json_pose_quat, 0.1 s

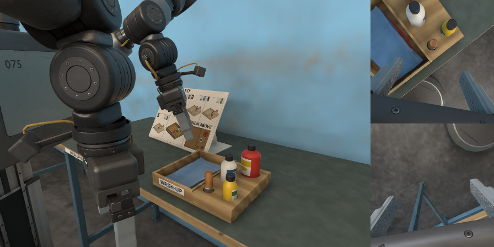R 418 -199 177, 0 0 -100, -71 70 0, 110. L 448 132 223, 34 8 -94, 23 -97 0, 87. Base. Camera 584 -431 401, -24 93 -27, 97 25 -2
{"right": {"position": [0.418, -0.199, 0.177], "rotation": [0.002, 0.384, -0.923, -0.001], "gripper": 0.110}, "left": {"position": [0.448, 0.132, 0.223], "rotation": [0.021, -0.978, -0.113, -0.175], "gripper": 0.087}, "base": [0.000, 0.000, 0.000]}

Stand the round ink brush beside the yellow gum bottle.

{"done": true}
